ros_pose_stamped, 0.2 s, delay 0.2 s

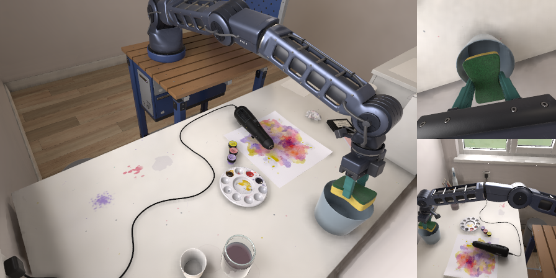R 191 998 905, 1 24 -97, -99 10 1, 48. Camera 778 1057 1454, -47 -55 -69, -79 61 6
pose: {position: {x: 0.1909, y: 0.9977, z: 0.9050}, orientation: {x: -0.664, y: 0.738, z: 0.086, w: 0.085}}
gripper: {position: 0.0477}

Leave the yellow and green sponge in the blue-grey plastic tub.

pose: {position: {x: 0.1902, y: 0.9966, z: 0.8214}, orientation: {x: -0.664, y: 0.738, z: 0.086, w: 0.085}}
gripper: {position: 0.0464}
